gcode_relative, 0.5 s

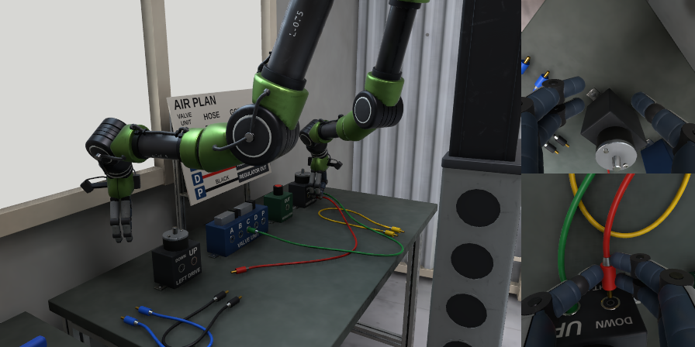R 425 -513 54, -1 10 -99, 2 99 10, 7, tips 0 -13 144, 12 11 146, -12 13 146. L 598 220 145, 1 0 -100, 64 -77 1, 45, tips 0 32 146, 12 -30 147, -12 -30 147. Base. Camera -152 847 516, 50 -83 -25, -86 -51 -2

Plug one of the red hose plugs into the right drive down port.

T1 G91 G1 X12.4 Y-0.4 Z0.2 A0.0 B0.0 C0.0 S0.0
T2 G91 G1 X0.0 Y0.0 Z0.0 A0.0 B0.0 C0.0 S45.0
